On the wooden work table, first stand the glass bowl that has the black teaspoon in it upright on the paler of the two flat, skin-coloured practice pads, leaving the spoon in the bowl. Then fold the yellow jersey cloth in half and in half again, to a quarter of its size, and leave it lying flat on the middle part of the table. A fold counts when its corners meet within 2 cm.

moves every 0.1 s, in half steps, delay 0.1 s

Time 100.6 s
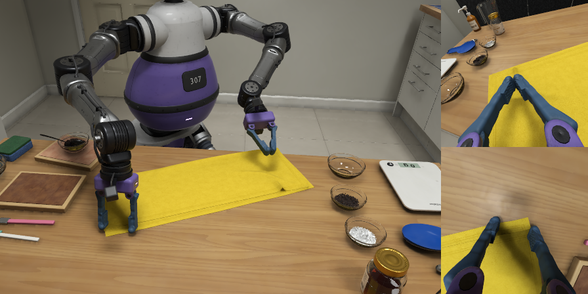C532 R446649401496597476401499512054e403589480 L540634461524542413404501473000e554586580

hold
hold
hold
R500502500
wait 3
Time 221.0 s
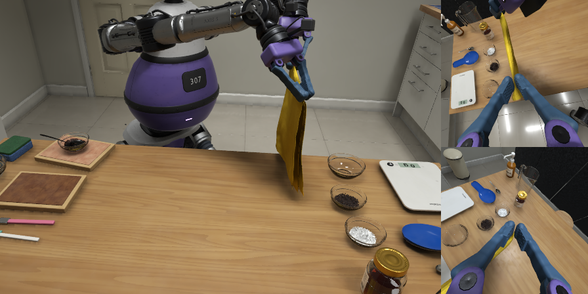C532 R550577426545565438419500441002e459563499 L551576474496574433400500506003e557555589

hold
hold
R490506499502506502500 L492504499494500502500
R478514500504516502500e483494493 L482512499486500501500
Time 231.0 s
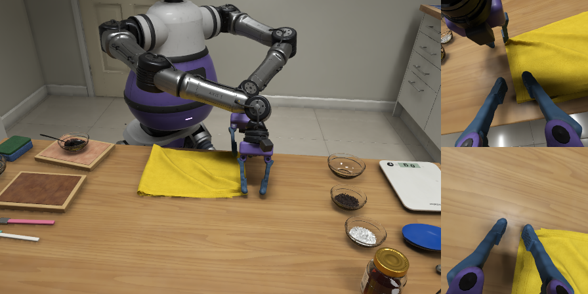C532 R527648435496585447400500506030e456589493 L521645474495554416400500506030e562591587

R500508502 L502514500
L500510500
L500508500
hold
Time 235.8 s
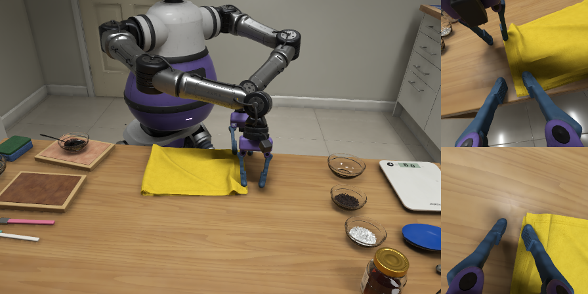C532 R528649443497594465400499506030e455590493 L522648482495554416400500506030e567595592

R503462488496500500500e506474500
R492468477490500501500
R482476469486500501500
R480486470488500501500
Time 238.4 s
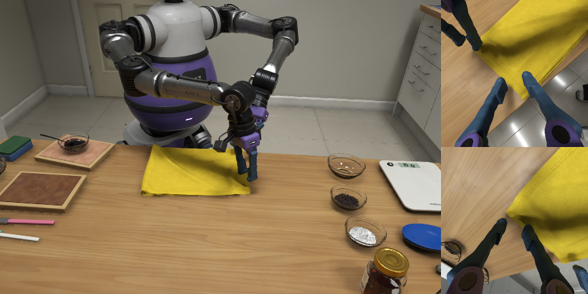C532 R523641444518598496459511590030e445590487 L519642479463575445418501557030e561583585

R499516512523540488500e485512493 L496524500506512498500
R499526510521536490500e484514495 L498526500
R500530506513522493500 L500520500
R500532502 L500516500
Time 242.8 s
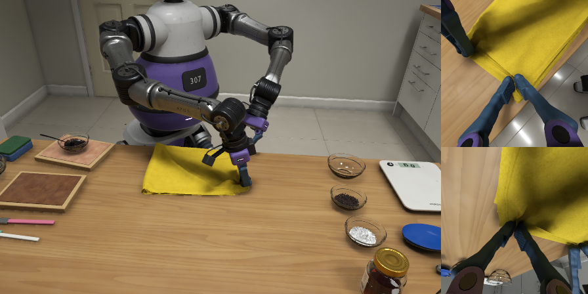C532 R524650446526596505484499599002e441596486 L519649479461577449421500561001e558589583

R512492469502514478500 L527492468496492502500
R515494465500516476500 L533494464496488504500
R513496465500516476500 L533496462494486504500
R507488466500516476500 L525490466494486504500
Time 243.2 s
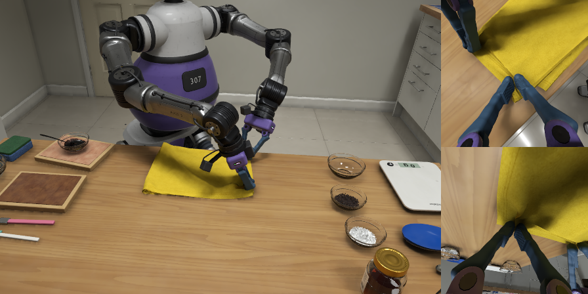C532 R526649441540592503493500600002e439598486 L524648473462575445417500556001e555591581

R498480470502514478500 L510480471492488503500
R477464486501508482500 L485464485492494503500
R460448499499502488500 L462450499492498505500
R452442504499500490500e421486484 L449442506492498505500
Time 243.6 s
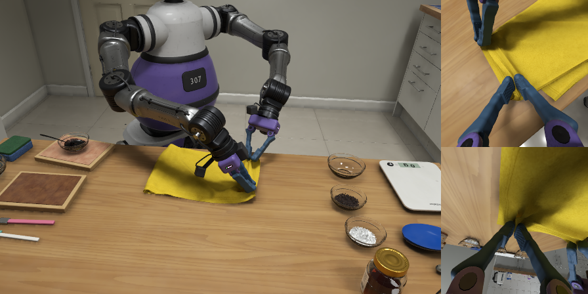C532 R525644435554584499503499600002e431600484 L526643467465570438413500550001e553591580

R451442506501500490500 L449442506492500505500
R449444506501500490500 L449444506492500503500
R451446506501498492500 L453446506492500503500
R461456505500500494500 L461454505494502504500
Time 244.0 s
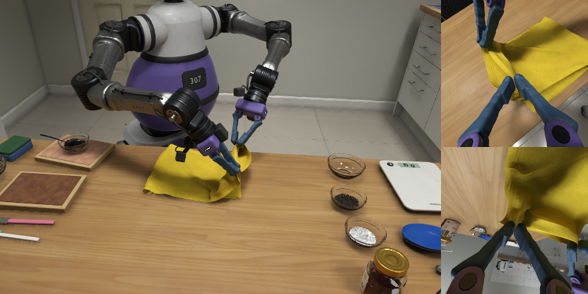C532 R514631436561579498503500600002e414597481 L515630468463565434413501549001e556582581

R474468504500500494500 L474468504496500504500
R488484501 L484484501
R496496500
hold
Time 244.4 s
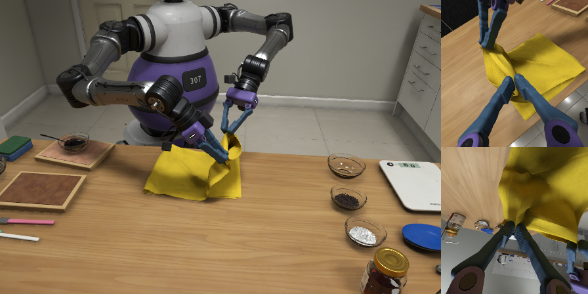C532 R508623437564577499503500600002e406596480 L508623469462562431413501549001e556577581

hold
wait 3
L502502502
hold
hold
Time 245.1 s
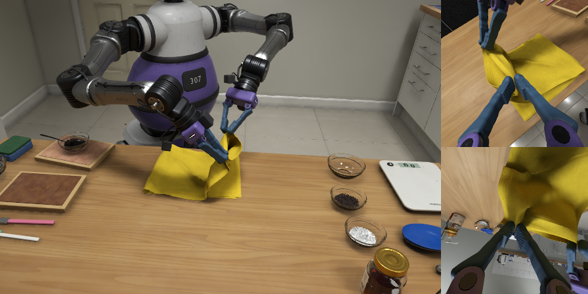C532 R508624437564577499503500600002e406596480 L508623469462562431413500549001e556577582

hold
hold
hold
hold
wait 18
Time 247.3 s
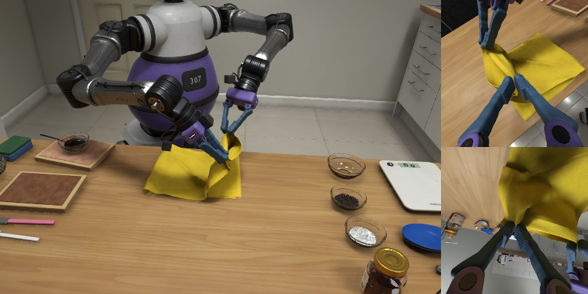C532 R508624437564577499503500600002e406596480 L508623469462562431413500549001e556577581

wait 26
Le504522500
Le506538500
Le506538502
R496496500e498500500 L496496500e502534502
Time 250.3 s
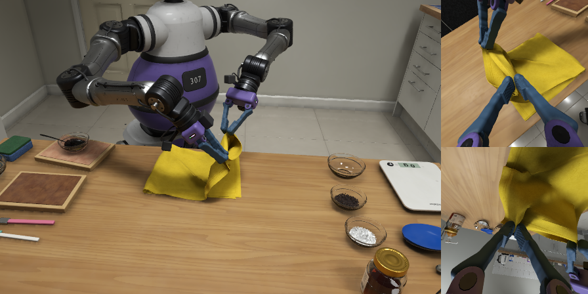C532 R508624437564577499503500600002e406596480 L508623469462562431413500549001e557581582

R488488503500500502500e488488499 L486488503498502502500e500520502
R475480506e476484500 L473480506e502498498
R463468509500498502500e468486501 L463470509496502502500
R457464513502498504500 L453462512494502504500
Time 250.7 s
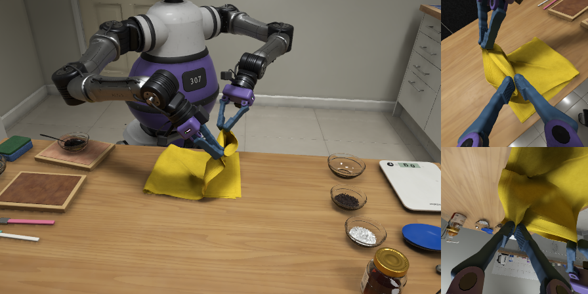C532 R504620438563577498503500600002e403594480 L504620470460561431413500550001e557585582

R455460512502498504500 L453460512494502504500
R455460512500496504500 L453460512496502504500
R453460512500496504500 L453460512496502504500
R453462512502498504500 L453462512494502504500
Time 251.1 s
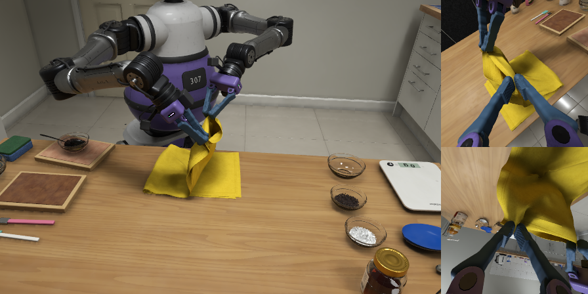C532 R494612440561579500500500600002e396591481 L494611472458557429414500551001e557579582

R455460510502498504500 L453462512494502504500
R455460510500498504500 L451460512494504504500
R453460510500498506500 L453458510494504504500
R453460510 L453458510494504506500
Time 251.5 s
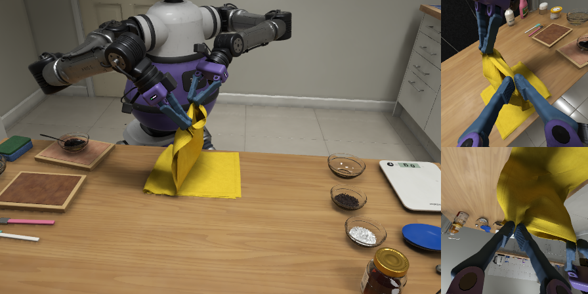C532 R483603443559581501499500600002e389587483 L483602475455552427415500553001e555574581

R453460508502498504500 L451460508492504505500
R455460508502496504500 L451460508492504505500
R455460508500498506500 L453458510492504505500
R455462508500498506500 L453460510491504507500
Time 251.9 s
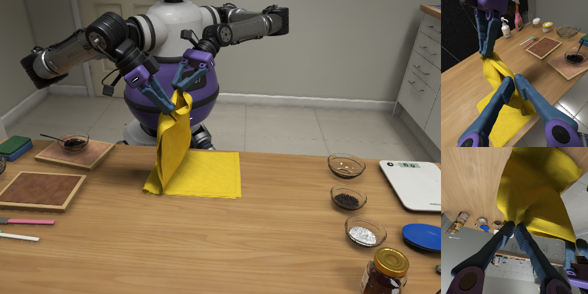C532 R473594445556583502497499600002e383584484 L472593477451546426417500555001e552570579

R453462508500498504500 L451460508491504507500
R453468506500498502500 L451468508492504505500
R453482506500498502500 L451482508494504504500
R455496506 L454496504494502504500
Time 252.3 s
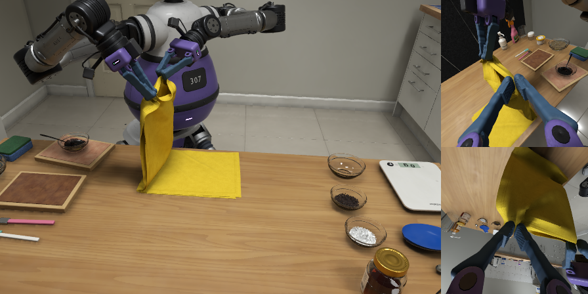C532 R462586446554584502496500600002e379582486 L461585479447539425418500558001e548568578

R457508505502500502500 L458508503496502504500
R460516503 L462516503498502504500e481510488
R464520503 L464520503498502502500
R468518503 L468518503
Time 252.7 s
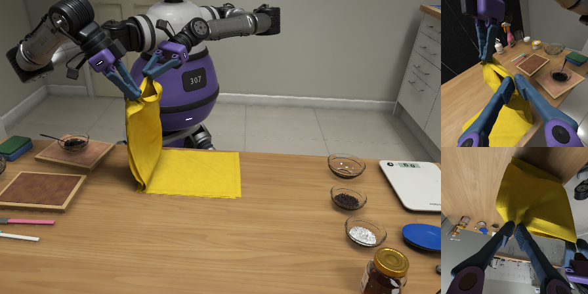C532 R452589447553585503496499600002e370583490 L451588480445535425419500559001e542570574

R474514502 L474514502498500502500
R484510501 L484510501
R494506500
hold
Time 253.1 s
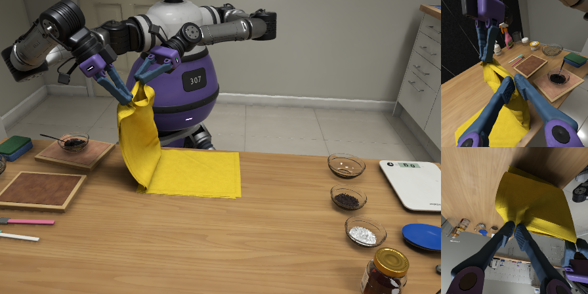C532 R448591448553585503496499600002e366583492 L447590480444534424419500559001e540573573

hold
hold
hold
R500498500
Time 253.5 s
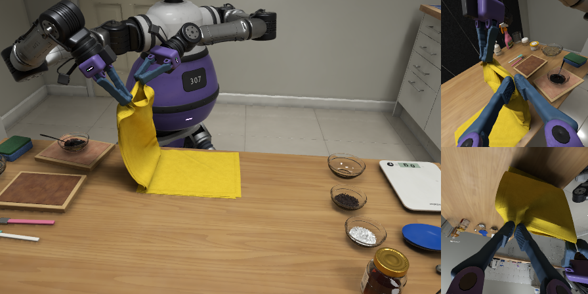C532 R448591448553585503496499600002e366583492 L447590480444534424419500559001e540573573

hold
R500500500
hold
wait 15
R508500499 L508500499500500498500
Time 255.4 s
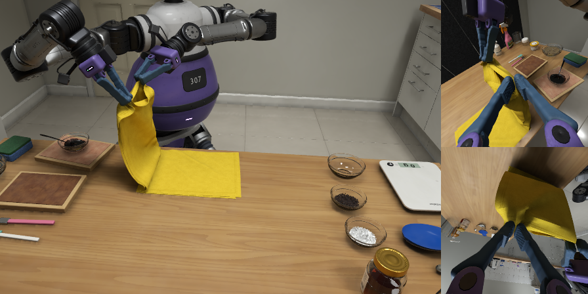C532 R448591448553585503496499600002e366583492 L447590480444534424419500559001e540573573

R520500498 L518502497502500498500
R533502495e521496490 L530502496504498498500
R539504493e525494486 L537504495504498498500
R543512495 L543512493504498496500
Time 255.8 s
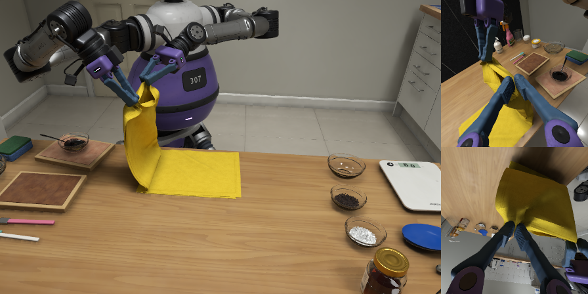C532 R453591447553585503496499600002e369583491 L452590479445536425419500559001e542571574

R546520496498498502500 L545522494506498494500
R544530495 L545530494508498495500
R543536495 L543534495508498495500
R543540495500498500500 L540540497509498493500
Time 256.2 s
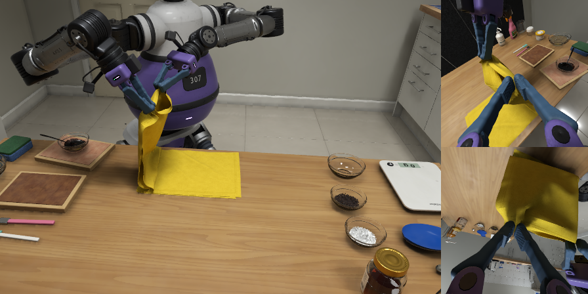C532 R463597446552586503495500600002e375584487 L462596478448542426418500557001e546570576

R543540495500498502500 L540540497509498493500
R542540497500498502500 L540540497511498493500
R542538497 L542540497511498493500
R542540497500498502500 L541540495508498495500
